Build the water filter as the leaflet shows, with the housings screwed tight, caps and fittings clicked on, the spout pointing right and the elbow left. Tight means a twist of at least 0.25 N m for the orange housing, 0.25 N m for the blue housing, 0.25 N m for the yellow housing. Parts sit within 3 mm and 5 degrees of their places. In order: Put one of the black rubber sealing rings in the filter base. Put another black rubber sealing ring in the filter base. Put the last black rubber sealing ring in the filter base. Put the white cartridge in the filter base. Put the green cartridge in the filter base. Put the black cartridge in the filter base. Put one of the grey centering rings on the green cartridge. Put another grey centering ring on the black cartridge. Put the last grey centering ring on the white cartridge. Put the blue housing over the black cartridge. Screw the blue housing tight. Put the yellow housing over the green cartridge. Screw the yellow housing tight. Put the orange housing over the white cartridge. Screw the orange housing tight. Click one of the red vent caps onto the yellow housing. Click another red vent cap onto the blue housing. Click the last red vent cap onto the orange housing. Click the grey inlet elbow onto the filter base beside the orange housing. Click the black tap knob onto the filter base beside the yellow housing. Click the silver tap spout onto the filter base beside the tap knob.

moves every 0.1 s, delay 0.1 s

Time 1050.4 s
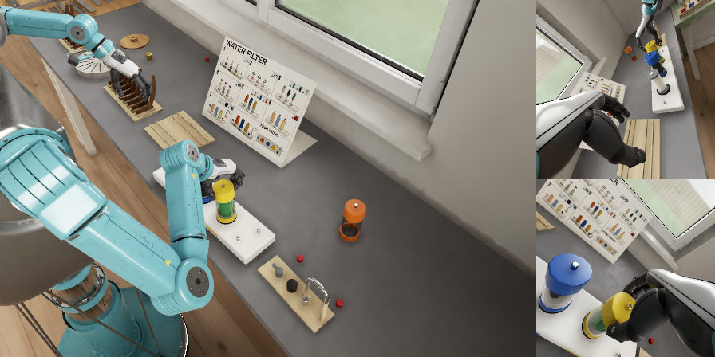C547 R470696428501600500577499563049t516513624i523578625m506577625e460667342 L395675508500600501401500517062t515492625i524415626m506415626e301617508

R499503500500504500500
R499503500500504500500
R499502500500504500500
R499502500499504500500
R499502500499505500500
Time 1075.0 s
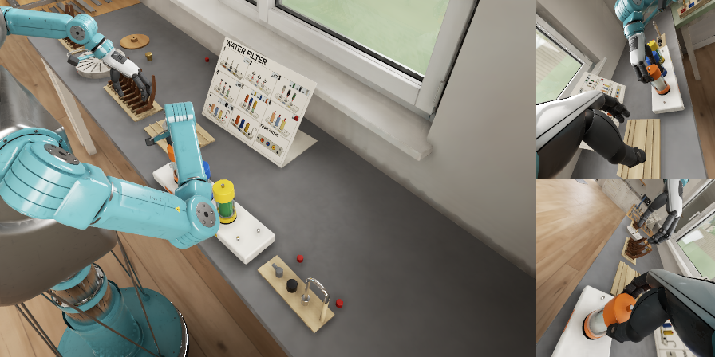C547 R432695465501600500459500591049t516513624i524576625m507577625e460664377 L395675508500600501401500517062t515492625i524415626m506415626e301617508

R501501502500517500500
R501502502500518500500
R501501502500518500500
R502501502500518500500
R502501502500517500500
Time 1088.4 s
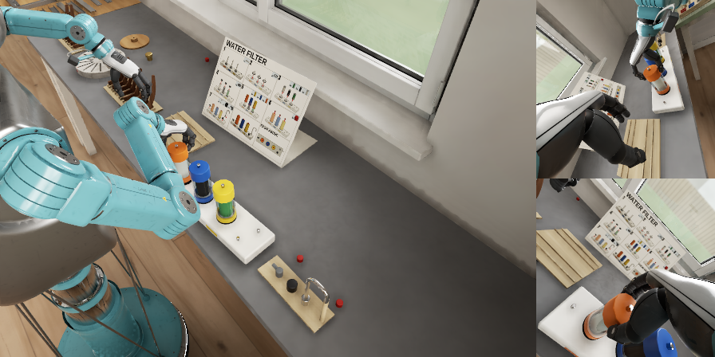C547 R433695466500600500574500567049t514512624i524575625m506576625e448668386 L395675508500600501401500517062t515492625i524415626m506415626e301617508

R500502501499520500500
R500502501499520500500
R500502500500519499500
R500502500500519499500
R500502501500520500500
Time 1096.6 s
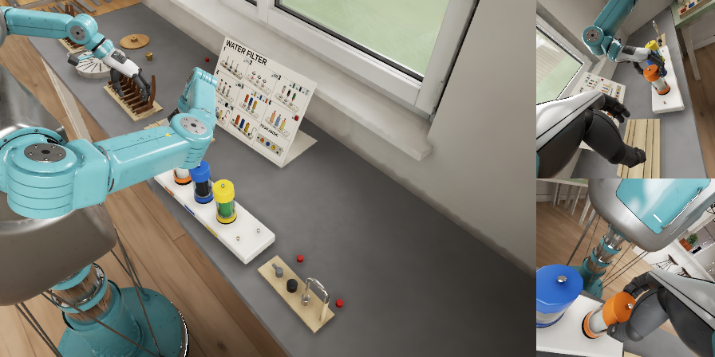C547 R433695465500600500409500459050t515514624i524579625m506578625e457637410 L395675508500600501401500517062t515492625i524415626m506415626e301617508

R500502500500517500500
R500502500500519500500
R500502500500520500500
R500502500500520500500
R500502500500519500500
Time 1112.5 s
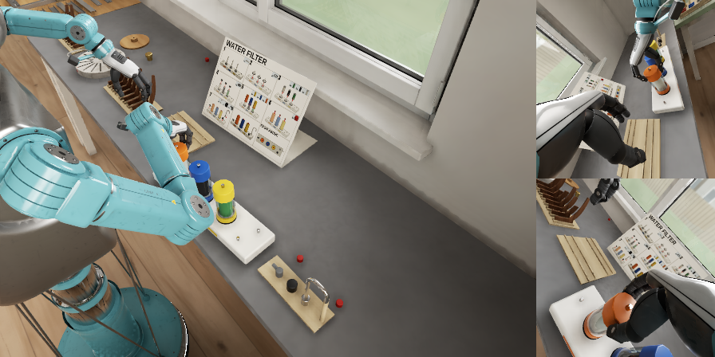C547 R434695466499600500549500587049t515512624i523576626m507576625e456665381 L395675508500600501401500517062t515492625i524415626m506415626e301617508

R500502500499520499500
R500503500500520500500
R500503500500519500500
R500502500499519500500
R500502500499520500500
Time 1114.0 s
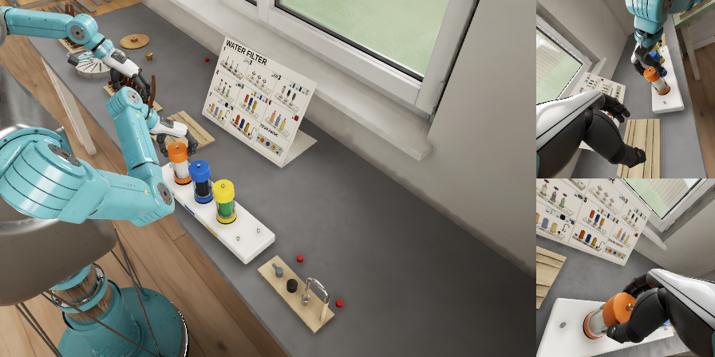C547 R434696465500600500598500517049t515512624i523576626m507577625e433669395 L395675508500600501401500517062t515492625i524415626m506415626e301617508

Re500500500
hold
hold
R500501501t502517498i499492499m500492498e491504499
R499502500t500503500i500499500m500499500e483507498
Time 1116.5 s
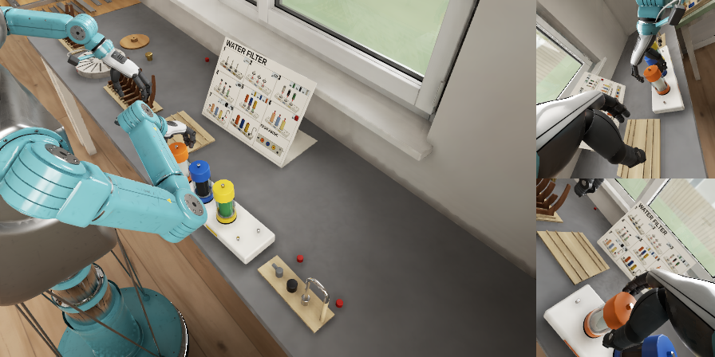C547 R433696465500600499556500583077t515501624i524593626m507593626e453666383 L395675508500600501401500517062t515492625i524415626m506415626e301617508

R500500500500471500500
R500500500500471501500
R501500500500471501500
R501500500500471501500
R500500500500471501500
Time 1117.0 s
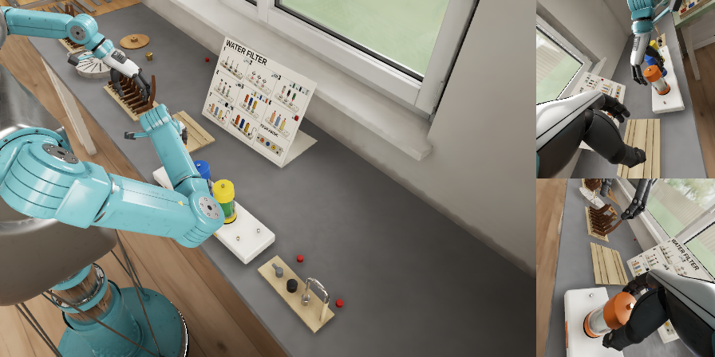C547 R433696465501600499505501600077t515501624i524593626m507593626e463662377 L395675508500600501401500517062t515492625i524415626m506415626e301617508

R500500500500471500500
R500500500500471500500
R500499500500471501500
R500499500500471501500
R500500500500471500500
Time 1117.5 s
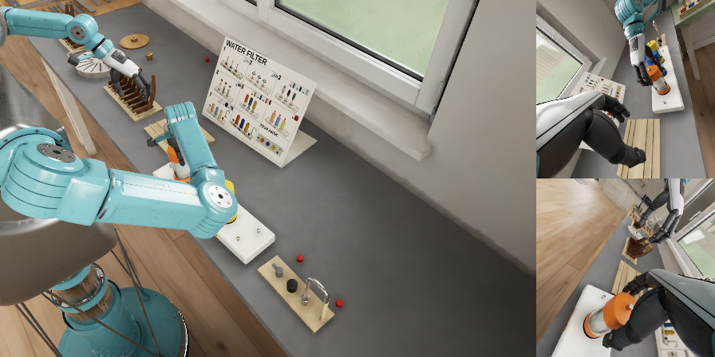C547 R433695465500600500453500588077t515501624i524593626m507593626e470654377 L395675508500600501401500517062t515492625i524415626m506415626e301617508

R500500500500471500500
R500500500500471501500
R500500500500471501500
R500500500500471500500
R500500500500471500500
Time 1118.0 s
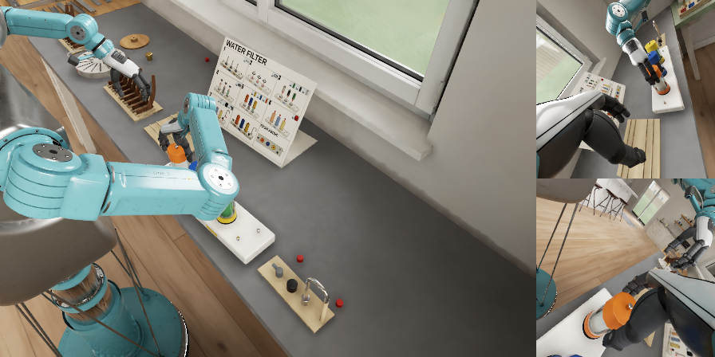C547 R433695465500600500418500557077t515501624i524593626m507593626e471648385 L395675508500600501401500517062t515492625i524415626m506415626e301617508

R499500500500470500500e492488525
R499500500500470500500
R500500500500471499500
R500500500500471499500
R500500500500471500500
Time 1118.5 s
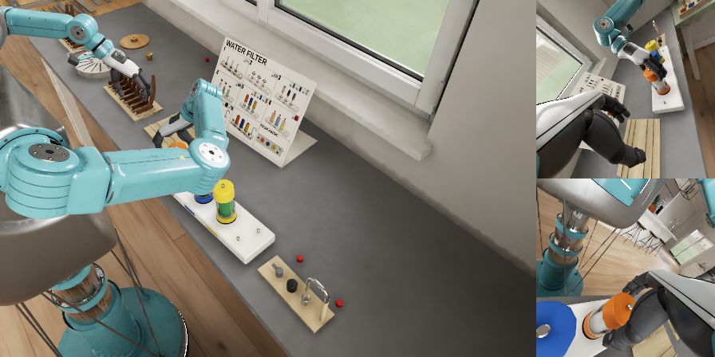C547 R433695465500600500400500501077t515501624i524593626m507593626e466643397 L395675508500600501401500517062t515492625i524415626m506415626e301617508

R500500500500471500500
R500500500500475499500e483485523
R499500500499482499500
R500499500500489500500e494489511
hold
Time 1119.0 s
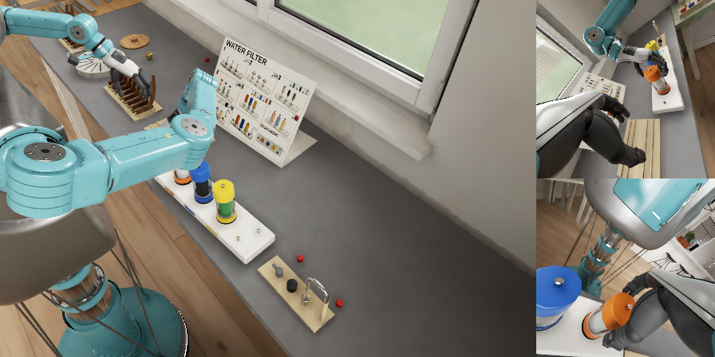C547 R433695465500600500409500459077t515501624i524593626m507593626e457637409 L395675508500600501401500517062t515492625i524415626m506415626e301616508

hold
hold
hold
Rt500505500i500496500m500495500
Rt500511500i500490500m500489500
Rt500512500i500490500m500488500
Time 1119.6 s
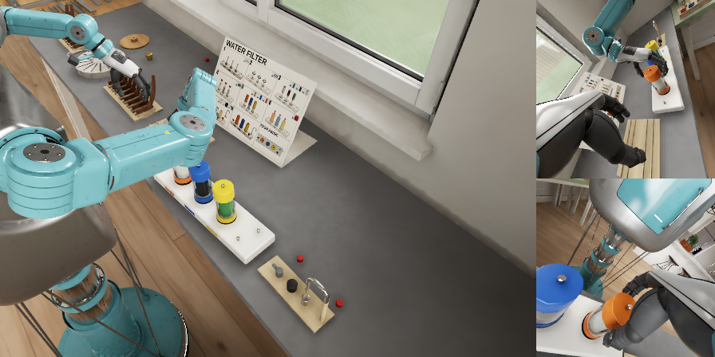C547 R433695465500600500409500457072t515503624i523590626m507590626e457635410 L395675508500600501401500517062t515492625i524415626m506415626e301617508

Rt500511500i500490500m500488500
Rt500510500i500489500m500488500
Rt500497500i500488500m500487500
Rt501502500i500499500m500497499
Rt501515498i499496498m500494497
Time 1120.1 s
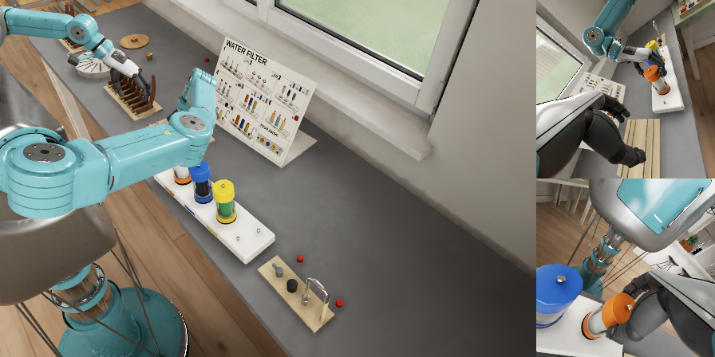C547 R433695465500600500409500458052t515511625i524577626m507577627e457635410 L395675508500600501401500517062t515492625i524415626m506415626e301617508

Rt502527496i499493498m499492496
Rt502529495i499489498m499488496
Rt502528495i499486498m499485496
Rm500484496
hold
Rm500485496
hold
R500500500500501500500
R500501500500508500500
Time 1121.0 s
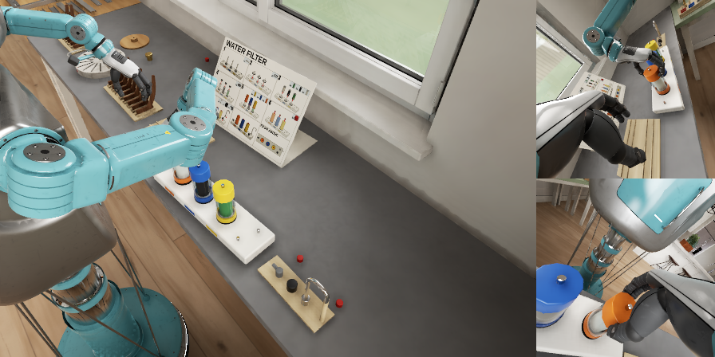C547 R433695465500600500409500458049t515513624i524577625m506577626e457635410 L395675508500600501401500517062t515492625i524415626m506415626e301617508

R500501500500515500500
R500502501500519500500
R500502501500519500500
R500502501500519500500
R500502500500520500500
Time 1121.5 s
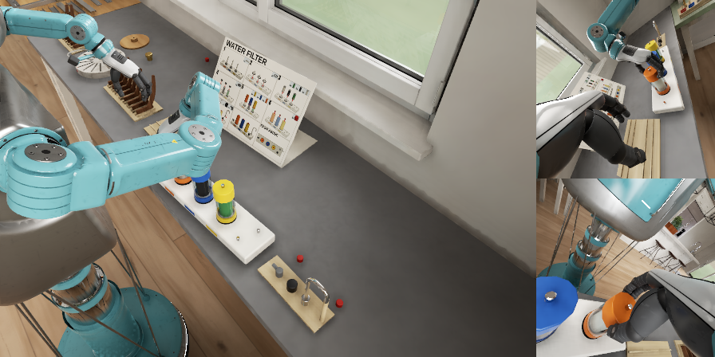C547 R433695465500600500402500481049t515513624i524577625m506577625e462638405 L395675508500600501401500517062t515492625i524415626m506415626e301617508

R500502500500520500500
R500502501500519500500
R500502501500519500500
R500502501500519500500
R500502501500520500500
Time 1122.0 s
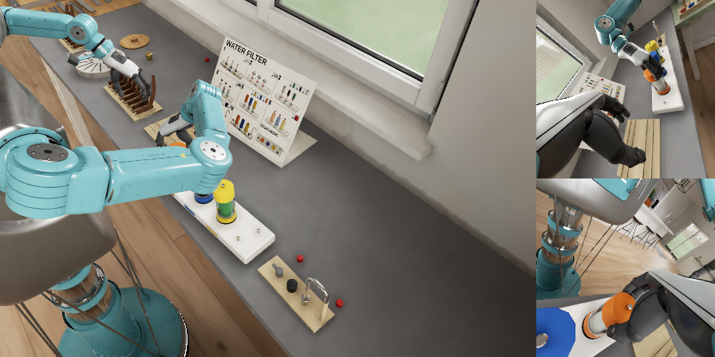C547 R433695465500600500401501517049t515512624i524577625m506577625e468642396 L395675508500600501401500517062t515492625i524415626m506415626e301617508

R500502501500520500500
R500502501500519500500
R500502501501519500500
R500502501501520500500
R500502501500520500500
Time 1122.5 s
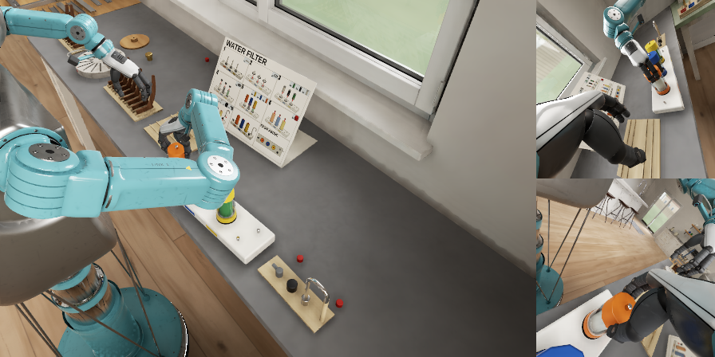C547 R433696465500600499411501546049t515512624i524577625m506576625e472644388 L395675508500600501401500517062t515492625i524415626m506415626e301617508

R500502501500519500500
R500502501500519500500
R500502501500519500500
R500503501500519500500
R500502501500520500500
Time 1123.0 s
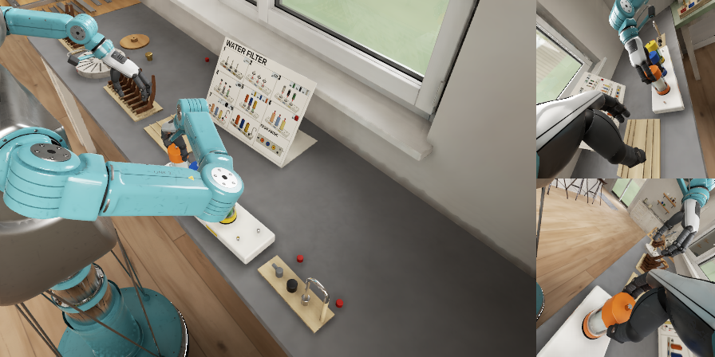C547 R433696466500600500436500577049t515512624i524577625m506576625e474646382 L395675508500600501401500517062t515492625i524415626m506415626e301617508

R500502501500520500500
R500502501500519500500
R500502501500519499500
R500502501500520499500
R500502501500520500500
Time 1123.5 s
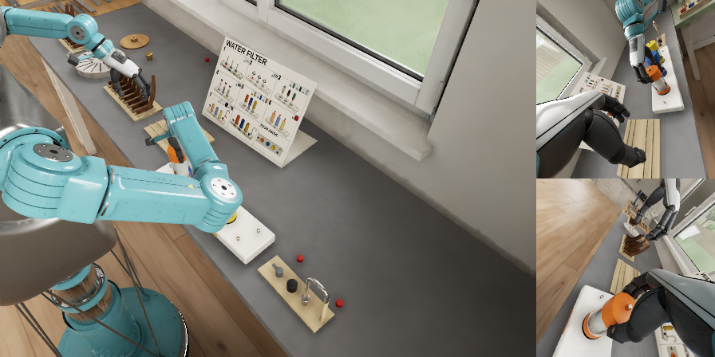C547 R433696466500600500463500593049t515512624i524577625m506576625e473650378 L395675508500600501401500517062t515492625i524415626m506415626e301617508

R500502501500519500500
R500503501500519499500
R500502501500520499500
R500502501500520500500
R500502501500520500500
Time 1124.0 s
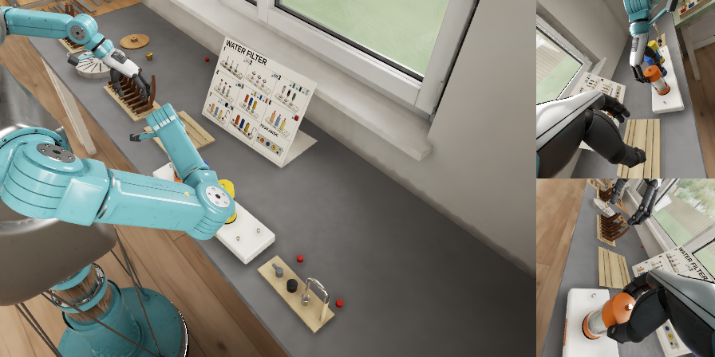C547 R433696466500600500501500600049t514512624i524576625m506576625e468656378 L395675508500600501401500517062t515492625i524415626m506415626e301617508

R500502501500519499500
R500502501500519499500
R501502501500520500500
R501502501500520500500
R500502501500520499500
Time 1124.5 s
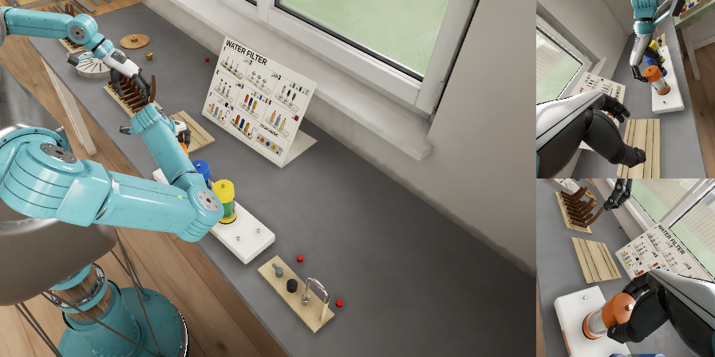C547 R434696466500600500536500593049t514512624i524576625m506576625e462661380 L395675508500600501401500517062t515492625i524415626m506415626e301617508

R500502501500520499500
R501502501500519499500
R501502501500519499500
R501502501499520500500
R501502501499520500500
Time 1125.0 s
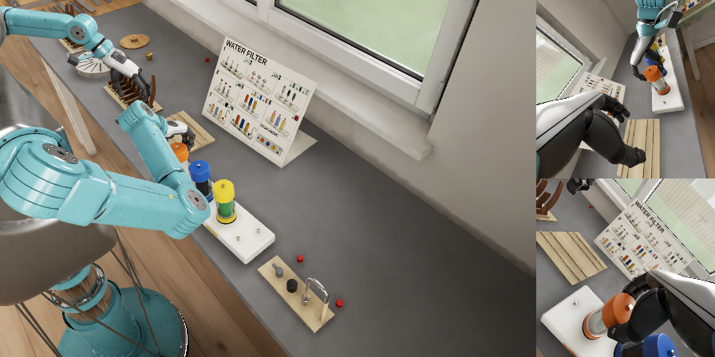C547 R434696466500600500563500578049t513512624i524576625m506576625e454665385 L395675508500600501401500517062t515492625i524415626m506415626e301617508

R501502501500520499500t505529495i498488498m500487497
R500502501500520499500
R501502501500520499500
R501502501500519500500
R501502501500519500500
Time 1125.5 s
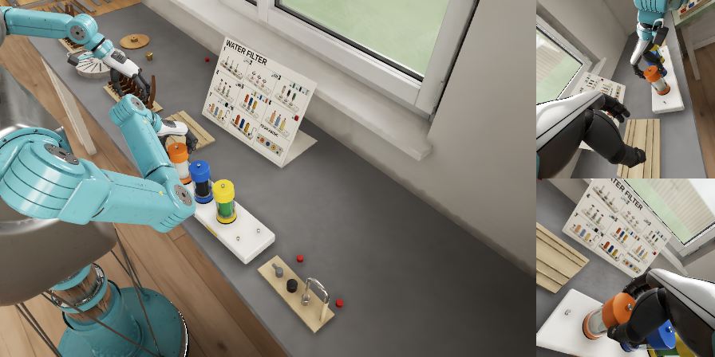C547 R434696465500600500586500550049t514512624i524576625m506576626e445667391 L395675507500600501401500517062t515492625i524415626m506415626e301617508

R500501501500520499500
R500501501500519499500
R500502501499512499500
hold
hold
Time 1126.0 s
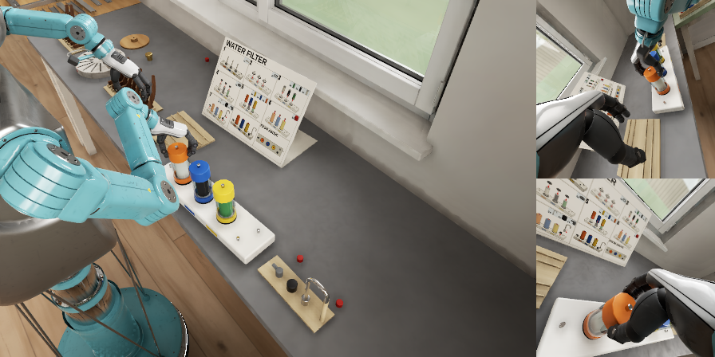C547 R434696465500600500598500518049t513512624i523576625m506576626e434668395 L395675508500600501401500517062t515492625i524415626m506415626e301617508

R501502501500500500500
hold
hold
R500501501t503515498i499494499m500493498e484506498
Rt500499500i500499500m500499500
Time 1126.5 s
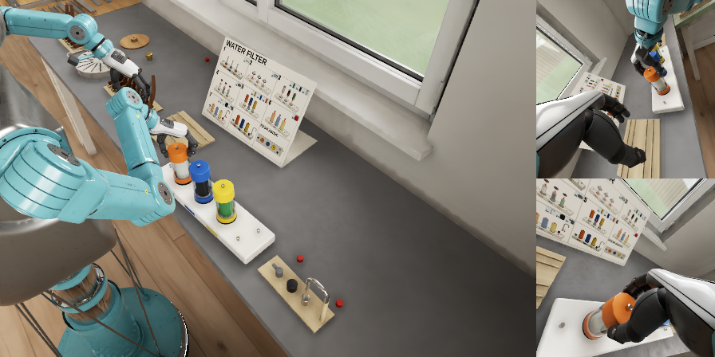C547 R434696465500600500598500517049t513512624i523576625m506576626e433668395 L395675508500600501401500517062t515492625i524415626m506415626e301617508

R499500501i500501500m500501500
Rt500499500i500502500m500502500
R498500501t500499500i500502500m500502500e495501500
R498499501t500498500i500503500m500503500
Rt501493500i500509500m500511500
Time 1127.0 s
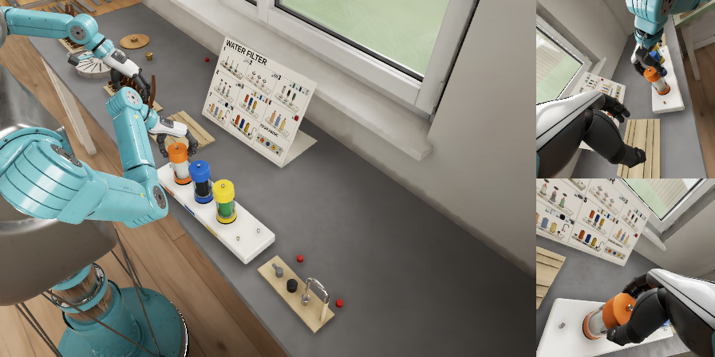C547 R434696465500600500598500517054t513509624i524578625m506578626e428670394 L395675508500600501401500517062t515492625i524415626m506415626e301617508

Rt502490500i500514500m501517499
Rt502493500i500511500m501513499
Rt501497500m500505499
Rm500499500
R500500500500497500500
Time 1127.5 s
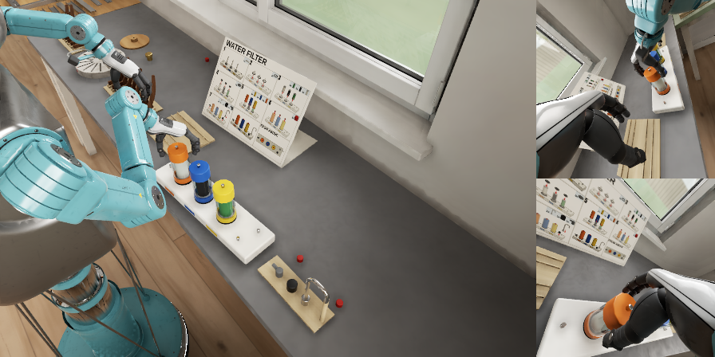C547 R434695466500600500598500517078t515500624i524592626m506595625e428670394 L395675508500600501401500517062t515492625i524415626m506415626e301617508

R500500500500491500500t500501500e514500495
R500501500500484500500e528498492
R500500500500477500500e541493490
R500500499500472501500e542492487
R500500499500471501500
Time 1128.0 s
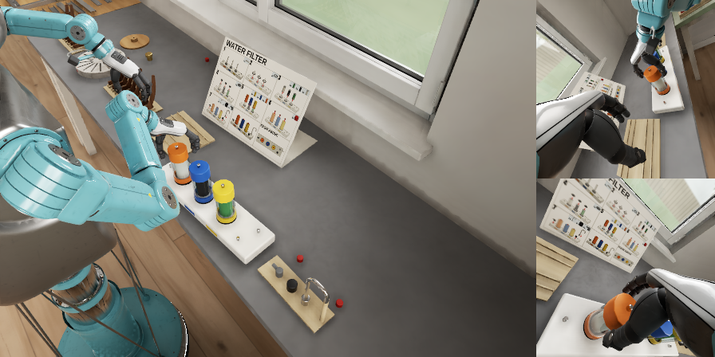C547 R433695466501600500592499538077t515501624i524593625m506593625e438669392 L395675508500600501401500517062t515492625i524415626m506415626e301617508

R500501499500471501500
R500500500500471500500
R500500500500470500500e526492484
R500500500500471501500
R500500500500471501500e519494485
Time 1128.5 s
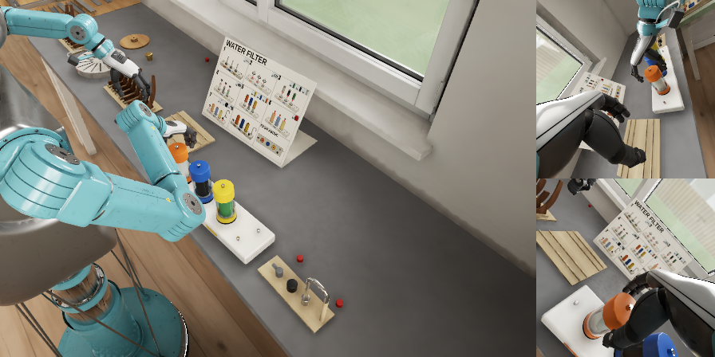C547 R433696465501600500559500581077t515501624i524593625m506593625e453666383 L395675508500600501401500517062t515492625i524415626m506415626e301617508

R500500500500471500500
R500499500500471500500
R500499500500471501500
R500500500500471501500
R500500500500471500500
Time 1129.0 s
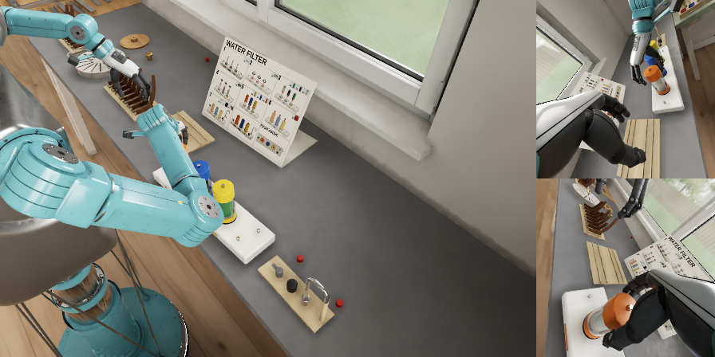C547 R433695465501600500510500600077t515501624i524593625m506593625e463661377 L395675508500600501401500517062t515492625i524415626m506415626e301617508

R501500500500472500500
R501500500500472501500
R500500500500471501500
R500501500500471500500
R500500500500471500500
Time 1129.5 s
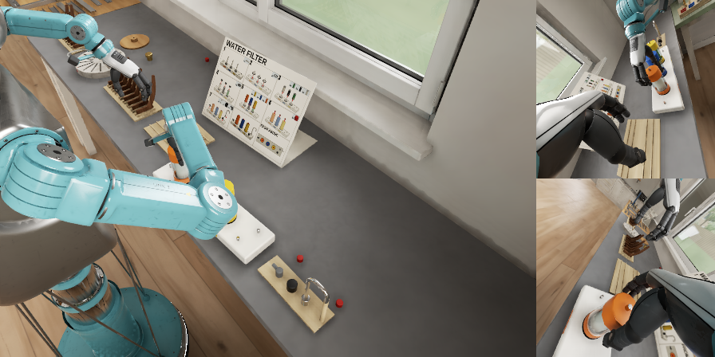C547 R433695465500600500463500593077t515501624i524593625m506593625e471653377 L395675508500600501401500517062t515492625i524415626m506415626e301617508

R500500500500471500500
R499500499499470500500
R499500500499470500500
R500500500500471500500
R500500500500471500500
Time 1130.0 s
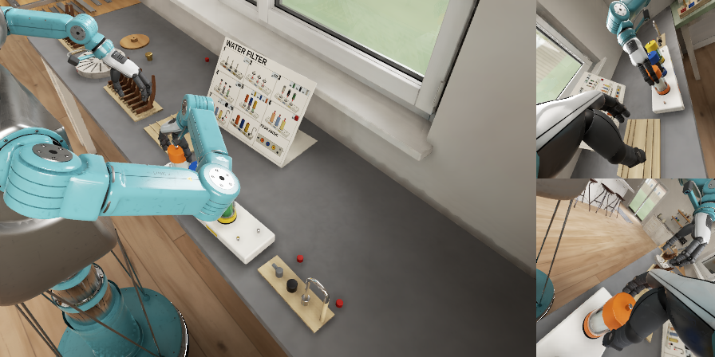C547 R433696465501600500421500561077t515501624i524593625m506593625e471648385 L395675508500600501401500517062t515492625i524415626m506415626e301617508

R500500500500471500500e492488524
R500499500500471500500
R500500500500471500500
R499501500500471500500
R500500500500471499500
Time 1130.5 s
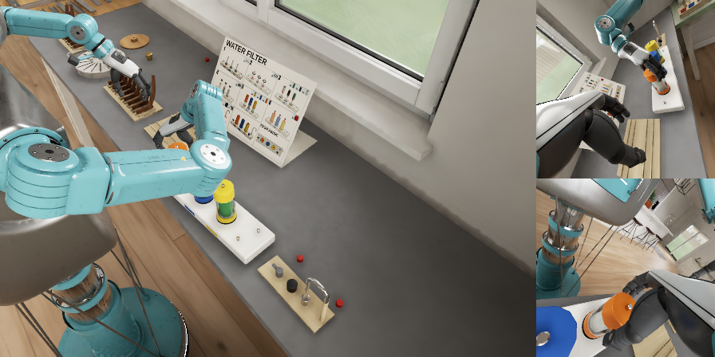C547 R433696465500600500400500507077t515501624i524593625m506593625e466643397 L395675508500600501401500517062t515492625i524415626m506415626e301617508

R500500500500471499500
R500500500500475499500e483486523
R499500500500481500500e489485518
R500500500500489500500
hold
